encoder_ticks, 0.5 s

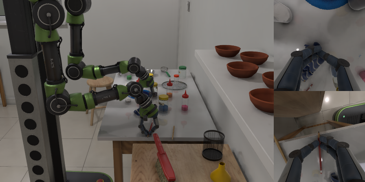R joints -19 -7 106 -17 -63 -153, 470 -114 17, -1 0 -100, -100 9 1, 0, tips 0 -9 145, 12 9 146, -12 8 146. L joints -2 -13 115 -14 -64 -159, 446 230 38, 0 0 -100, 96 29 0, 0, tips 0 3 141, 12 -2 143, -12 -8 145. Torso joints 618. Base. Camera 507 -1347 728, -7 93 -37, 100 7 -1
1827,1974,3251,1851,1329,310,0,0,-9,145,12,9,146,-12,8,146,2022,1903,3356,1894,1318,234,0,0,3,141,12,-2,143,-12,-8,145,618,0,0,2048

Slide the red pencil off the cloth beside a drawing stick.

1847,2060,3158,1849,1334,314,0,0,-6,144,12,7,146,-12,5,145,2022,1903,3356,1894,1318,234,0,0,-9,134,12,6,139,-12,6,138,618,0,0,2048
